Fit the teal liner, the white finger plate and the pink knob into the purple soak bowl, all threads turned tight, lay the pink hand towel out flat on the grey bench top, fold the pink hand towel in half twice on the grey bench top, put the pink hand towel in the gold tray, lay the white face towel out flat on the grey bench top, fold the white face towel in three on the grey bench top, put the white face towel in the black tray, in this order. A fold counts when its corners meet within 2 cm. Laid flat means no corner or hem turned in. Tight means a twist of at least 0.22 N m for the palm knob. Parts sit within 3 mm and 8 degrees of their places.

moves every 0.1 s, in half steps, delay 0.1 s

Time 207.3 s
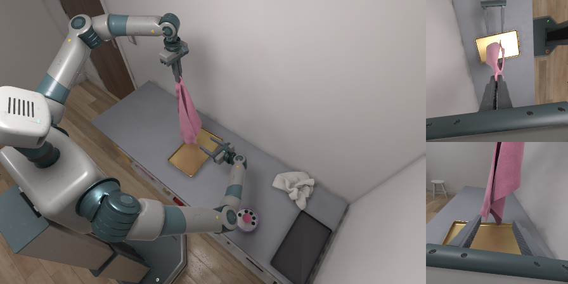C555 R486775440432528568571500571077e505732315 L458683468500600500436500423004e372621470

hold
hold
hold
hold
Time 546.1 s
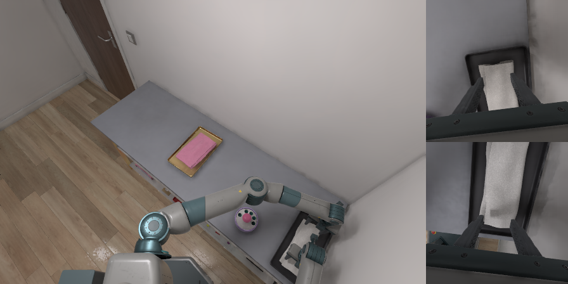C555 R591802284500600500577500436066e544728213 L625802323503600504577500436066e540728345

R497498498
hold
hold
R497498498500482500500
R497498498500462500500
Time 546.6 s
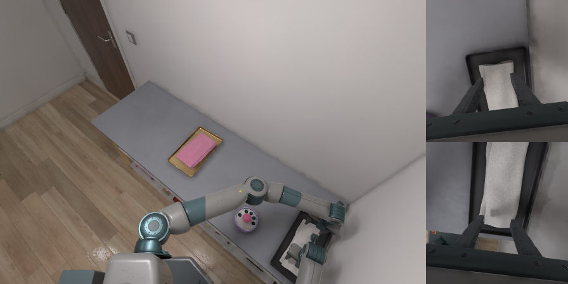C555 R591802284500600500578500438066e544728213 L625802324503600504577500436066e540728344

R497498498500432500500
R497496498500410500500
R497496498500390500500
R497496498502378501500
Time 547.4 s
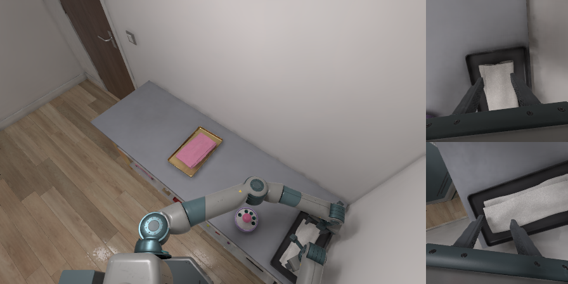C555 R591802283500600500582500558066e544727212 L625802324503600504577500436066e540728344

R497496498500366500500
R497498498500368500500
R497498498500368500500
R497498498500368500500
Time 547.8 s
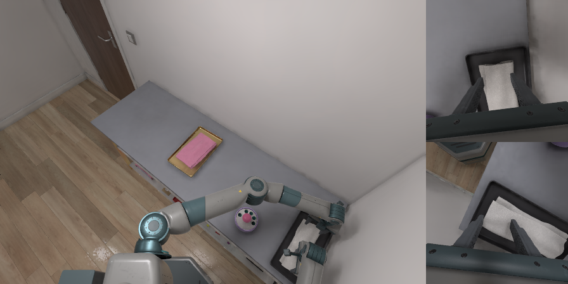C555 R591802283500600500515500599066e544726212 L625802324503600504577500436066e540728344

R497498498500376500500
R497496498500386500500
R497498498500408500500
R498498499500432500500
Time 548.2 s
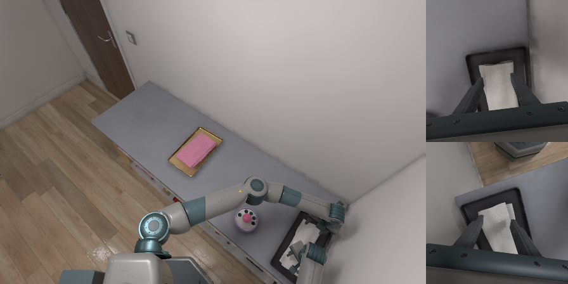C555 R591802283500600500447500585066e544725212 L625802324503600504577500436066e540728344

R498498499500460500500
hold
R497498498
hold
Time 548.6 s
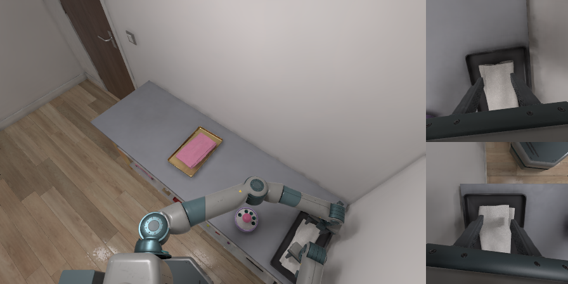C555 R591802284500600500433500574066e544725213 L625802324503600504577500436066e540728344

hold
R492502497501500498489
R490508498501500498468
R485516497
R482520495500500500479
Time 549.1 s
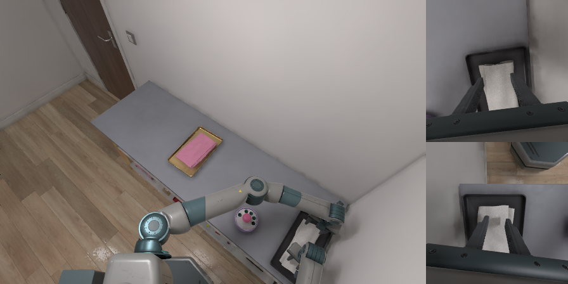C555 R590803284500600500433500574034e544726212 L625802324503600504577500436066e540728344

R479522495
R478522497500500500488
R478524500
R480526501
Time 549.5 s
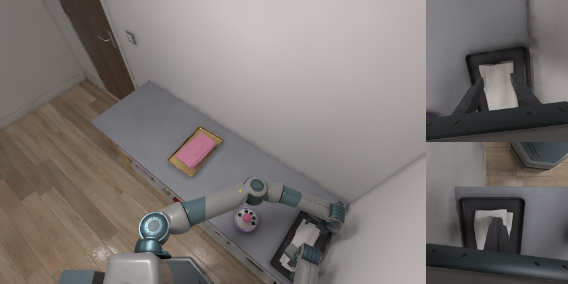C555 R587808283500600500433500574000e544729210 L625802324503600504577500436066e540728344

R486530500
R488530499
R491524499
R493516500
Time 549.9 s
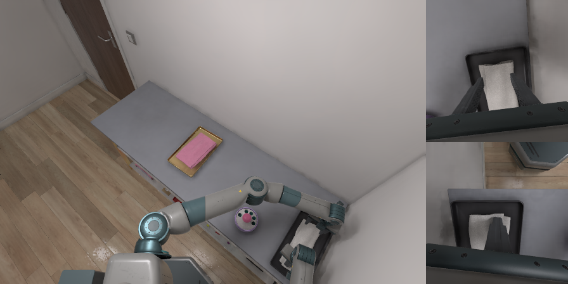C555 R585813283500600500433500574000e544732210 L625802324503600504577500436066e540728344

hold
hold
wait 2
R497498501
R496498502
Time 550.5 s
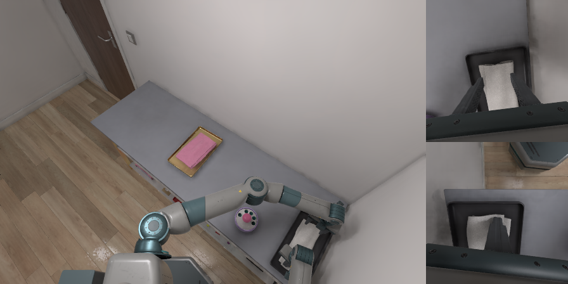C555 R585815284500600500433500574000e544733210 L625802324503600504577500436066e540728344

R495498504
R494498505
R494498505
R494498505
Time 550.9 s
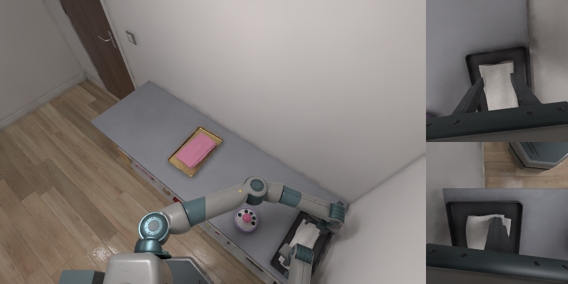C555 R584815285500600500433500574000e543733211 L625802324503600504577500436066e540728344

R497498505
R496498502
R496498502
hold
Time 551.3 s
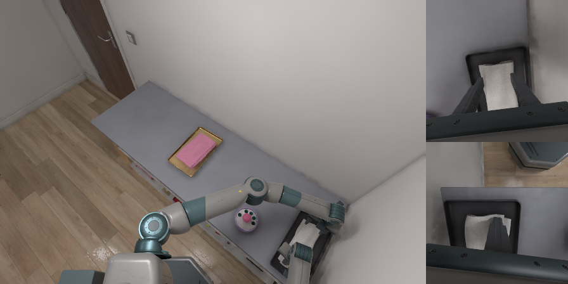C555 R584815286500600500433500574000e543733212 L625802324503600504577500436066e540728344

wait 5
R499498497
hold
hold
hold
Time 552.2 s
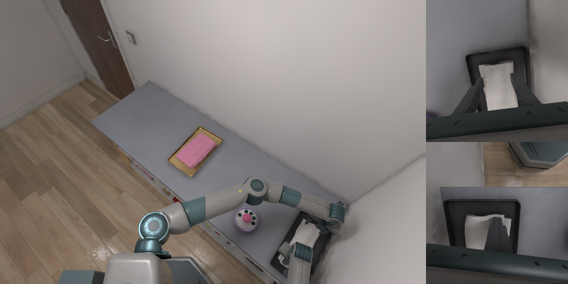C555 R584815286500600500433500574000e543733212 L625802324503600504577500436066e540728344

R498486499
R498474499500504500514
R497470498500512500506
R495478497500520500494
R495486497501526498500
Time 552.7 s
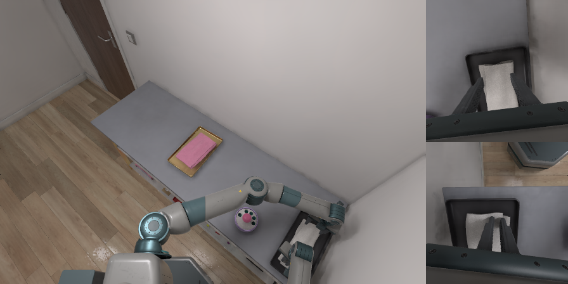C555 R584811286500600500436500577003e543731212 L625802324503600504577500436066e540728344

R495488497501528498503
R496490495500528500500
R496490495500528500503
R495490497502530501500
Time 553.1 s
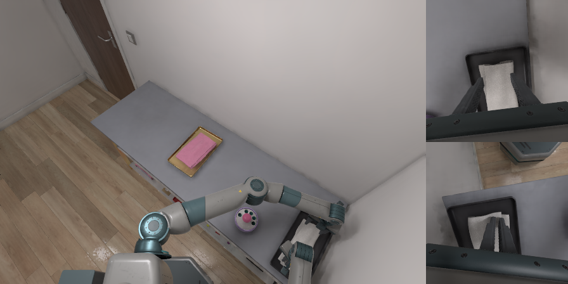C555 R584810286500600500450500586012e544730211 L625802324503600504577500436066e540728344

R493488495502530501500
R495488494500530500500
R495490494500528500505e499508502
R496490495500528500500
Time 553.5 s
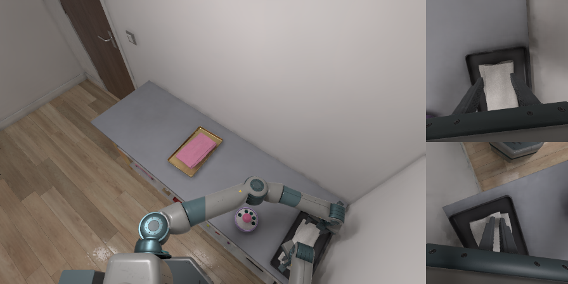C555 R583808285500600500466500594017e544729209 L625802324503600504577500436066e540728344

R495492497500528500503
R496490495500528500500
R495490494500528500503
R495490494500528500500
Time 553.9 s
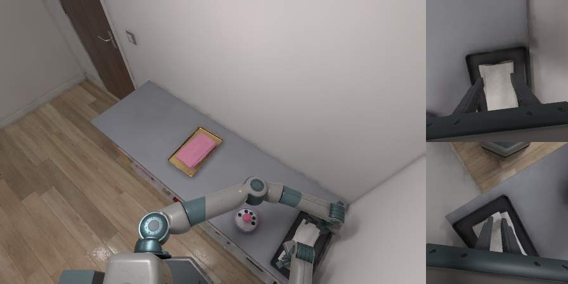C555 R583807285500600500483500599023e544729209 L625802324503600504577500436066e540728344

R495492497500530500500
R495492497500530500500
R495494497500530500505
R495496497500528500500
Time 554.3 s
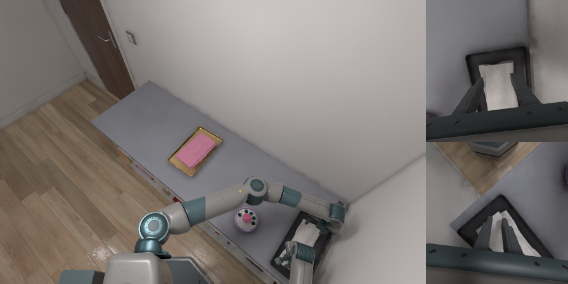C555 R582806284500600500501500600028e545729208 L625802324503600504577500436066e540728344

R498496496501528498503
R497496498501528498500
R498496496500528500500
R497496498502528501500
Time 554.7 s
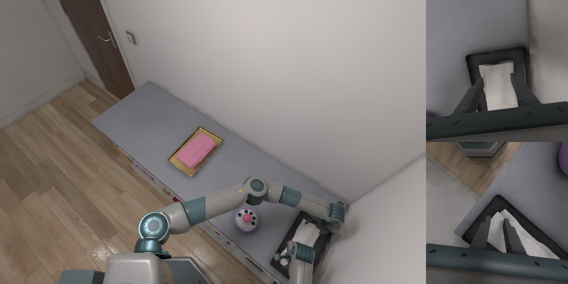C555 R582806284501600500518500598031e545729207 L625802324503600504577500436066e540728344

R497496498502528501505
R495496497500530500500
R496496495500528500503
R496494495500528500500
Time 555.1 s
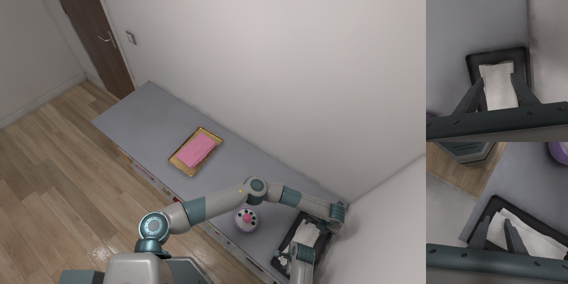C555 R582805284500600500535500594039e545729207 L625802324503600504577500436066e540728344

R495494497500528500500
R495496497500530500500
R495496497500528500505
R496496495500526500500
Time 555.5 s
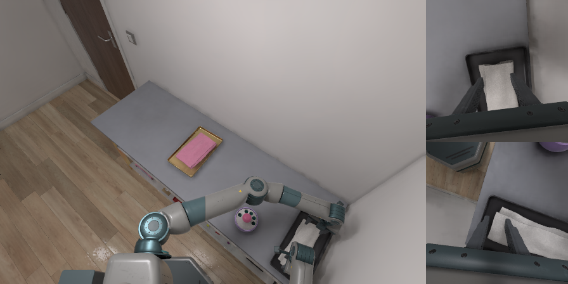C555 R582805284500600500551500586044e545729207 L625802324503600504577500436066e540728344

R496496495500524500500
R498496496501520498500
R498496496501514498500
R498498496500508500500
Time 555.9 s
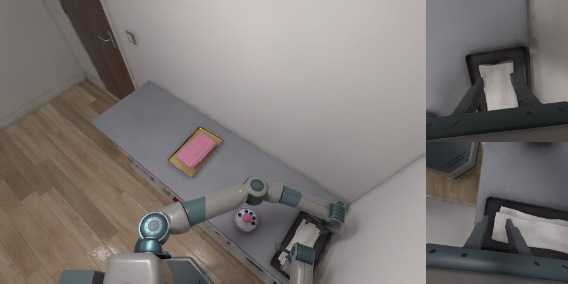C555 R581805283500600500563500578044e545729206 L625802324503600504577500436066e540728344

hold
R497498498
hold
hold
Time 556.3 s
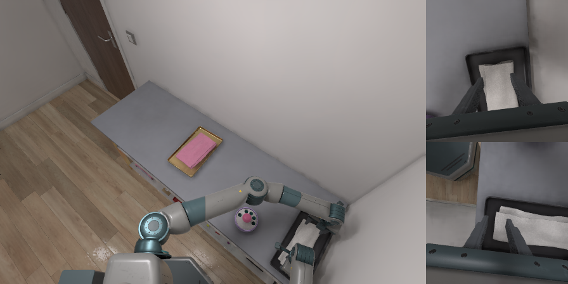C555 R581805283500600500564500576044e545729206 L625802324503600504577500436066e540728344

R496500502501500498494
R494506508501500498483
R493512514
R491516520500500500488
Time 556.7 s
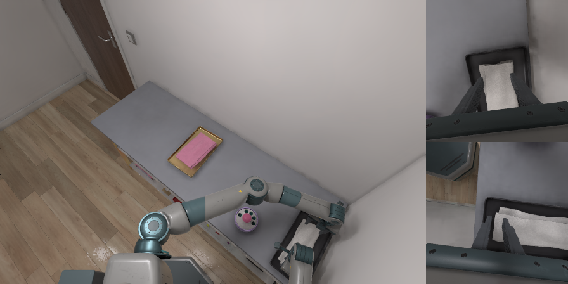C555 R581806284500600500565499576027e545730207 L625802324503600504577500436066e540728344

R490516522
R488516524500500500492
R488518524
R488518524500500500495
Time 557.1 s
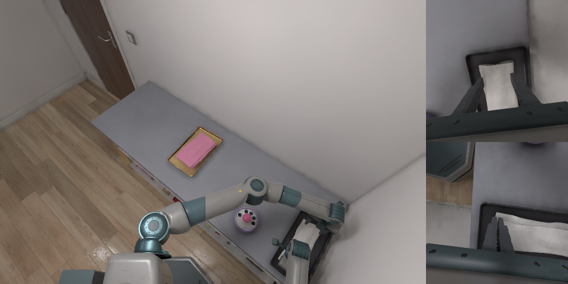C555 R580809289500600500565500576003e543732212 L625802324503600504577500436066e540728344

R490520518
R495520511
R495518507
R498516503
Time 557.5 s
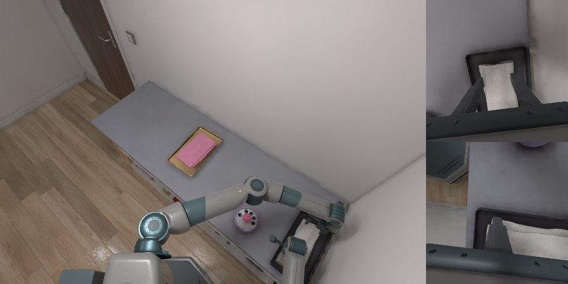C555 R578813292500600500564500576000e542734215 L625802324503600504577500436066e540728344

R498514499
R499514497
R499512497
R498508499
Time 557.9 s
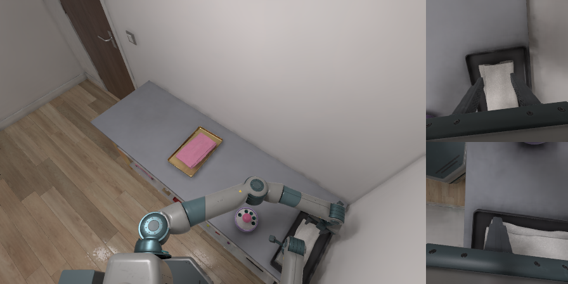C555 R579816292500600500565500576000e541735216 L625802324503600504577500436066e540728344

R498504499
R498502499
hold
hold
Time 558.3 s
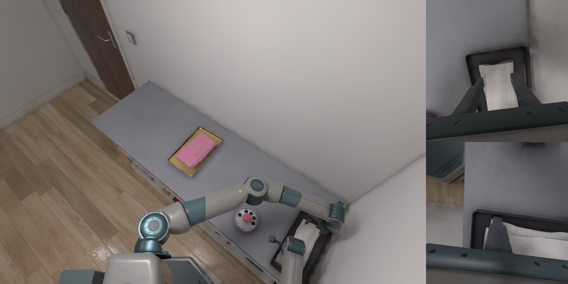C555 R579817292500600500565500576000e541736216 L625802324503600504577500436066e540728344

hold
R496500495
R496500492
R495500489
R494498488
R492498487
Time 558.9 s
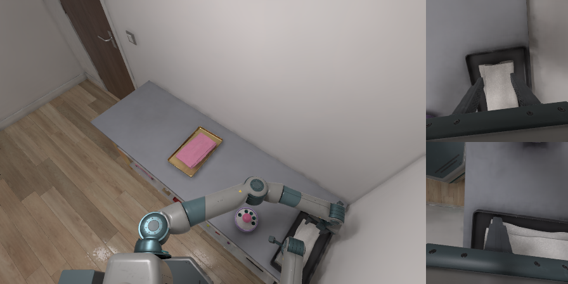C555 R578817291500600500564500576000e542736215 L625802324503600504577500436066e540728344

R492498487
R492500487
R492500490
R494500491
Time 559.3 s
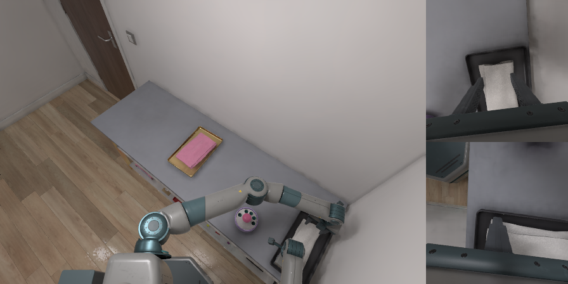C555 R578817290500600500564500576000e542736212 L625802324503600504577500436066e540728344

hold
hold
hold
R495484497
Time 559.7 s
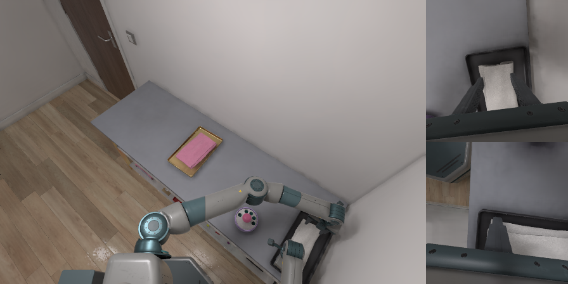C555 R577817289500600500564500576000e542736212 L625802324503600504577500436066e540728344

R495470497500498500500
R498466496498492499500
R499472497498484499514
R499482497497478498507
